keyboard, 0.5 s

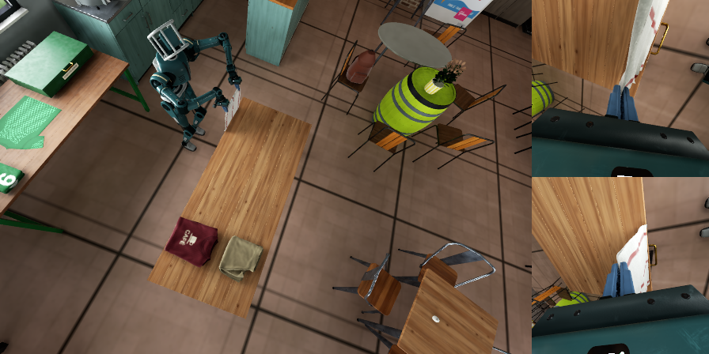R -102 1641 1211, 33 94 -12, -88 35 33, 3. L -10 1640 1460, 33 94 -12, -88 35 33, 2. Base. Camera 2724, 14 93 35, 99 -15 0

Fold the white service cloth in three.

R> d30 f40 s12 k1 l3 x3 L> d30 f40 s12 k1 l2 x1
